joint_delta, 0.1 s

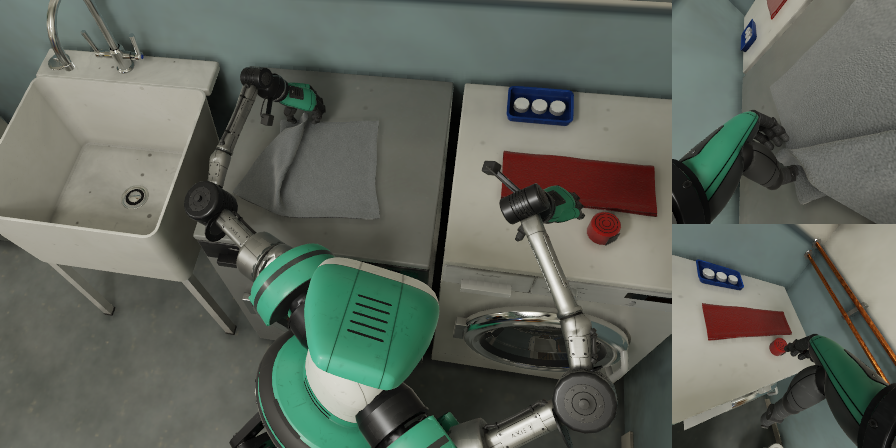R joints 130 20 -83 88 -101 93 -112, 562 16 224, 0 0 -100, 100 0 0, 96, tips 15 -12 123, 21 106 124, 4 106 125, -13 107 122, -28 104 102. L joints -45 72 80 77 101 -82 -64, 376 674 37, 1 20 -98, -86 50 9, 39, tips 15 -20 124, 21 -74 125, 4 -74 125, -12 -74 122, -28 -76 109. Torso joints 141. Camera -34 -316 1366, 20 44 -87, 82 -56 -10

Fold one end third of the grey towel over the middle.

L501502503499499496501499t500500500i500500500m500500500r500500501l501500500
